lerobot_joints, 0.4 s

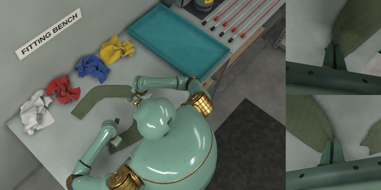R joints 44 39 -45 117 101 -134 5, 447 -180 779, 1 0 -100, 99 16 1, 5. L joints 57 28 -69 124 106 -138 54, 379 117 779, 0 -1 -100, -99 -16 0, 3. Torso joints 242. Base. Camera -127 427 2330, 34 -36 -87, -73 -69 1
{"right_j1.pos": 43.9, "right_j2.pos": 38.6, "right_j3.pos": -44.6, "right_j4.pos": 117.1, "right_j5.pos": 101.3, "right_j6.pos": -134.0, "right_j7.pos": 4.7, "right_grip.pos": 4, "left_j1.pos": 56.7, "left_j2.pos": 28.5, "left_j3.pos": -69.5, "left_j4.pos": 124.1, "left_j5.pos": 105.7, "left_j6.pos": -138.1, "left_j7.pos": 54.1, "left_grip.pos": 3, "t1.pos": 241.7, "forward.pos": 0.0, "left.pos": 0.0, "turn_left.pos": 0.0}

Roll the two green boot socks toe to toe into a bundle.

{"right_j1.pos": 53.3, "right_j2.pos": 42.1, "right_j3.pos": -48.9, "right_j4.pos": 120.4, "right_j5.pos": 112.9, "right_j6.pos": -137.4, "right_j7.pos": 13.3, "right_grip.pos": 1, "left_j1.pos": 68.2, "left_j2.pos": 28.8, "left_j3.pos": -73.1, "left_j4.pos": 127.1, "left_j5.pos": 117.2, "left_j6.pos": -138.6, "left_j7.pos": 62.0, "left_grip.pos": 2, "t1.pos": 242.0, "forward.pos": 0.1, "left.pos": 0.0, "turn_left.pos": 0.0}
